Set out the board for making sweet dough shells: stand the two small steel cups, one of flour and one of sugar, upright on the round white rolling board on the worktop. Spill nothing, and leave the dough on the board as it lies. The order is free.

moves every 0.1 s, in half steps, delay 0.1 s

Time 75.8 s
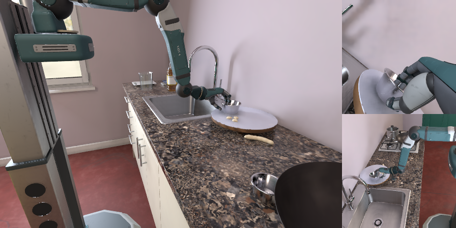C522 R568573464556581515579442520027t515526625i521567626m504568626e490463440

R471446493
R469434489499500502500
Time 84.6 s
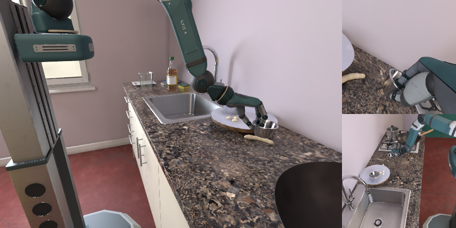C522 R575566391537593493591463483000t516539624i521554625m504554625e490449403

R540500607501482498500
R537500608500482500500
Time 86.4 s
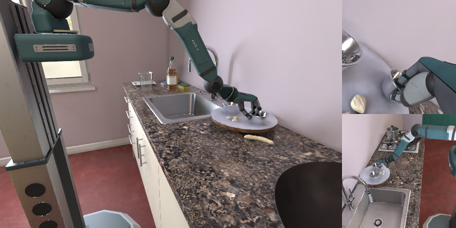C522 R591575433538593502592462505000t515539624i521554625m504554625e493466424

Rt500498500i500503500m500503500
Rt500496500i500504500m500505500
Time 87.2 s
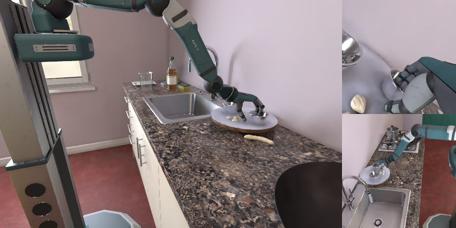C522 R591575433538593502592462505046t515516625i521577625m504576626e493466424

hold
hold
R496488499
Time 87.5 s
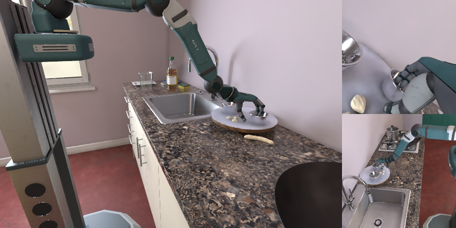C522 R591575433538593502592462505047t515516625i521578625m504578626e493466424

R489472498
R482446498
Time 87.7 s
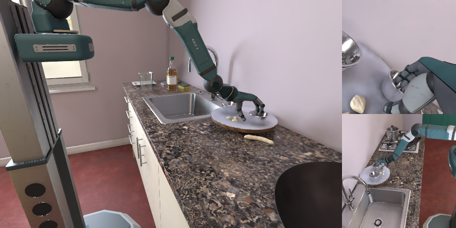C522 R590574433538593502593462505047t515516625i521578625m504578626e493465424

R475422498
R472406499
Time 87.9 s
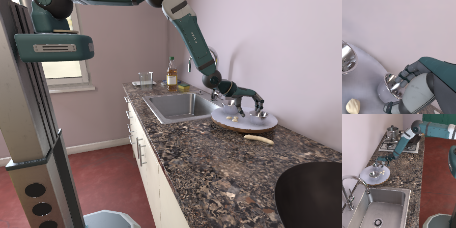C522 R588568433538593502592462505047t515516625i521578625m504578626e493459424

R474400500
R481414500
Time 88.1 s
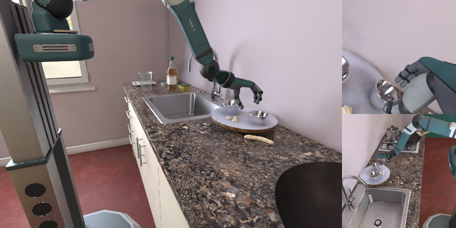C522 R584555433538592502592462505047t515516625i521578625m504578626e490444423

R488438500
R494468501
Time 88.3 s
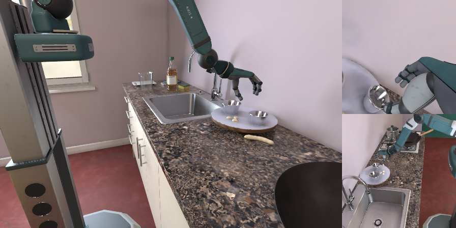C522 R583548433538593502592462505047t515516625i521578625m504578626e488437423

R499486502
R500498500
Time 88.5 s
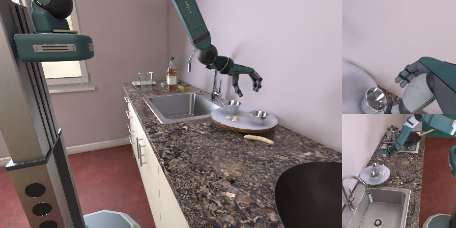C522 R583547433538593502592462505047t515516625i521578625m504578626e487436423

hold
hold
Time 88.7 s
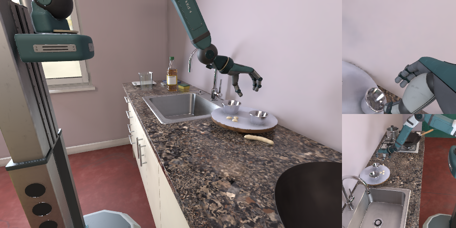C522 R583547433538593502592462505047t515516625i521578625m504578626e487436423

hold
hold
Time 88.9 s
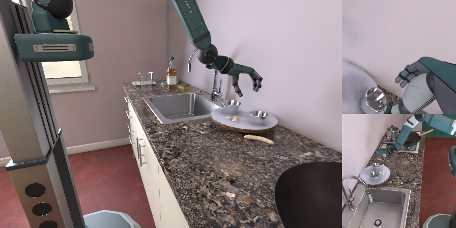C522 R583547433538593502592462505047t515516625i521578625m504578626e487436423

hold
hold
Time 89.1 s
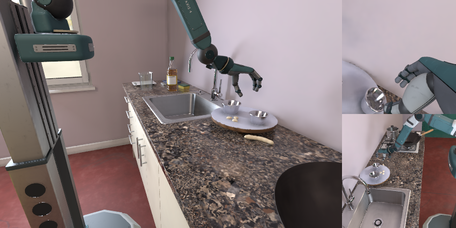C522 R583547433538593502592462505047t515516625i521578625m504578626e487436423

hold
hold
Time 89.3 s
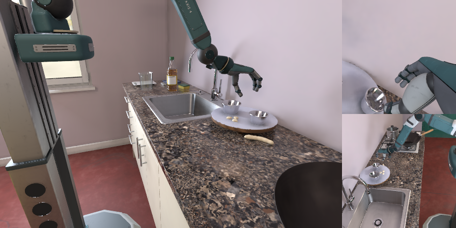C522 R583547433538593502592462505047t515516625i521578625m504578626e487436423

done
